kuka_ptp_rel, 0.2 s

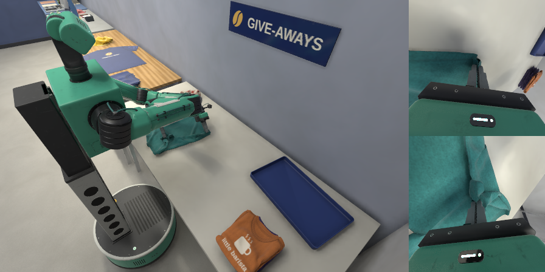R joints 76 -11 -116 88 -94 99 -51, 369 60 39, -4 -56 -83, -40 -75 53, 2. L joints 46 13 -58 73 71 -68 37, 620 -55 30, -4 -59 -81, -5 -80 59, 4. Torso joints 708. Base. Camera 3 -874 950, 43 59 -69, 80 -59 0

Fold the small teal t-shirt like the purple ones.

R: PTP_REL {A1 0.04, A2 0.15, A3 -0.03, A4 0.24, A5 -0.02, A6 -0.03, A7 0.09}
R: GRIP(1.7)
L: GRIP(2.3)
